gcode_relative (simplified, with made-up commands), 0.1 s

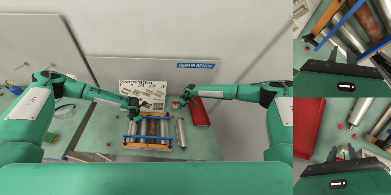R 612 -307 983, 0 1 -100, -53 85 1, 37. L 472 72 1009, 0 -1 -100, -85 -53 1, 31. Base. Camera 135 -2 1674, 65 0 -76, -1 -100 0

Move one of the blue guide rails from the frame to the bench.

T1 G91 G1 X4.0 Y1.6 Z4.2 A0.0 B0.0 C-7.2 S37.1
T2 G91 G1 X9.1 Y-16.5 Z0.1 A-0.1 B-0.3 C-6.4 S26.7
